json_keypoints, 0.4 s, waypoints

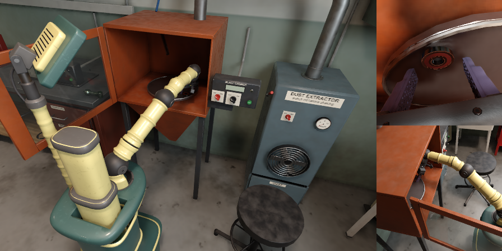R 756 -126 949, 40 33 -86, -64 77 0, 66. Camera -510 -498 1636, 77 21 -60, 29 -96 3
{"arm": {"points": [708.1, -165.5, 1051.5, 783.3, -159.2, 948.7, 728.4, -93.0, 948.6]}}

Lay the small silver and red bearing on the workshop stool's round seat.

{"arm": {"points": [711.4, -161.9, 1037.5, 786.7, -155.6, 934.9, 731.9, -89.4, 934.7]}}
